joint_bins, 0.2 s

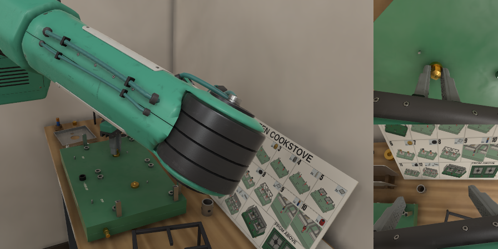R joints 58 65 -89 133 -152 67 -107, 480 -253 276, 54 7 -84, 13 -99 0, 110. L joints 21 45 -64 115 38 -83 10, 364 198 84, -1 -1 -100, -79 -62 1, 18. Torso joints 888. Base. Camera 32 -901 717, 45 79 -42, 87 -48 3

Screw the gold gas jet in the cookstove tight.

128 128 128 128 128 128 128 255 130 128 126 128 129 128 120 26 128 128 128 128
